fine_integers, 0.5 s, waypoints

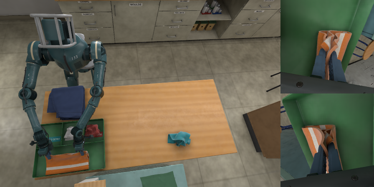R 762 -149 60, 62 4 -78, -78 -4 -62, 6. L 751 83 61, 62 3 -78, 78 4 62, 9. Base. Camera 806 407 1323, -38 10 -92, 7 99 8
76184,-14948,5975,-18753,17773,-6111,636,75083,8256,6119,17926,18829,6507,891,0,0,0

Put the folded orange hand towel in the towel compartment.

73910,-15123,4076,-19700,18737,-4889,0,72814,8272,4120,18853,19815,5278,531,-6,11,0
